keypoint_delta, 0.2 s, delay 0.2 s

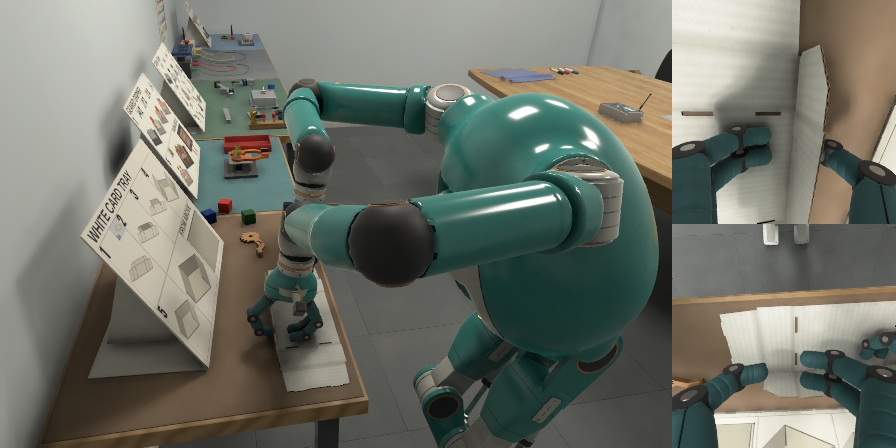R -65 569 891, -14 99 -8, 21 -5 -98, 30, tips 0 -24 129, 12 23 131, -12 23 130. L -88 625 739, -18 98 -2, -96 -18 -20, 25, tips 0 22 130, 12 -20 130, -12 -19 130. Base. Camera 629, 1 47 88, 100 -2 0

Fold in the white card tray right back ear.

R412498523537502513534506521t500500500i500499500 L502509498494499499503501500t500498499i500494505m500493503 B500500500
